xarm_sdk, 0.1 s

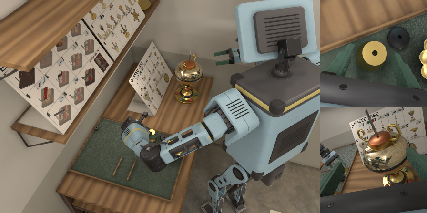R 462 -95 324, 53 81 -25, 79 -58 -20, 110. L 373 412 55, 7 -60 -80, -99 -11 0, 66. Base. Camera -439 818 1274, 58 -34 -74, -51 -86 -1
right.set_servo_cartesian([462.2, -95.5, 324.4, -142.2, -71.2, 17.6])
right.set_gripper_position(847)
left.set_servo_cartesian([373.4, 412.5, 55.2, 180.0, -37.1, -83.7])
left.set_gripper_position(508)
base.move(0.0, 0.0, 0.0)

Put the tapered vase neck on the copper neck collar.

left.set_servo_cartesian([373.4, 409.3, 51.2, 180.0, -37.0, -83.7])
base.move(0.0, -0.1, 0.0)
